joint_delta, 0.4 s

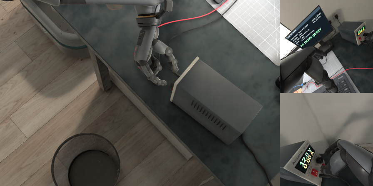R joints 77 43 -85 84 -153 84 1, 705 -160 76, 84 10 -54, 4 -99 -12, 19, tips 16 22 123, 26 71 125, 6 44 75, -13 40 67. L joints 64 60 -38 100 -121 87 -135, 597 133 241, 0 0 -100, -100 0 0, 96, tips 17 13 122, 29 -106 123, 6 -107 125, -18 -107 121. Torso joints 553. Camera 924 -469 1125, -21 20 -96, 68 73 1

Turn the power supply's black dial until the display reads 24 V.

R530472467438531474504499t500500500i500500500m500500500r500500499 L503500502499502504499500 T496
